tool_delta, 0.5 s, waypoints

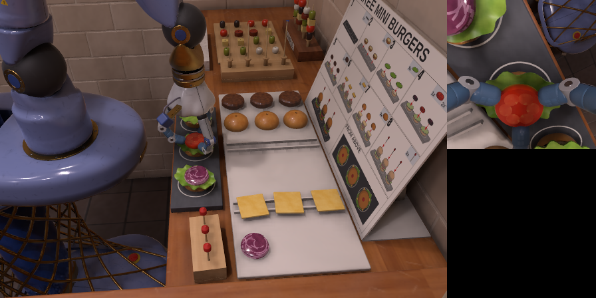R -69 501 612, 1 100 0, -55 0 84, 39, tips 0 -30 132, 23 12 133, -23 13 132. Base. Camera 1435, -1 65 76, 100 2 0

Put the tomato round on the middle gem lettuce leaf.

R500500498500500500502t500499500i501500500m499501500 B500500500
